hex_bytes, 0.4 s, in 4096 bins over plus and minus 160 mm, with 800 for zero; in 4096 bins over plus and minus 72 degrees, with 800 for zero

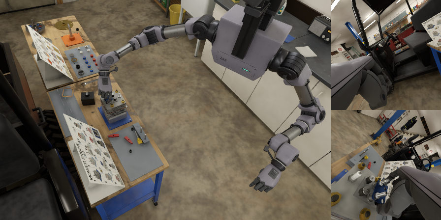R -268 1069 910, -24 96 -16, 39 -5 -92, 31, tips 15 15 124, 23 78 125, 5 44 69, -12 41 61, -27 39 55. L 503 1021 380, -30 94 -18, 62 34 71, 0, tips 21 -44 80, 20 -47 125, 5 -44 74, -11 -40 66, -27 -37 60. Base. Camera 1256, 7 78 62, 100 -9 0

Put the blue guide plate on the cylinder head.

8037FB85181A8D1803D5A800800800800800800800800800800800800800800800800800800800800800FFF800800800800800800800800800800800800800800800800800800
